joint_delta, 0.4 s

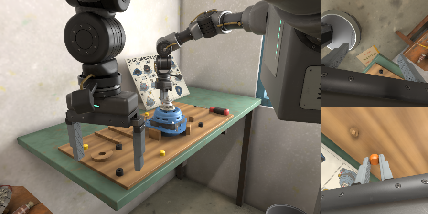R joints 90 51 -120 67 -62 11 71, 545 -539 52, 0 0 -100, -61 79 0, 21. L joints 113 41 -114 130 -72 7 86, 421 271 205, 0 0 -100, 100 1 0, 110. Torso joints 767. Base. Camera 217 611 430, 27 -91 -32, -96 -29 -1

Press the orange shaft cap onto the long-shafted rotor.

R567519533719431433670479 L500500501501499500501500 B500500500
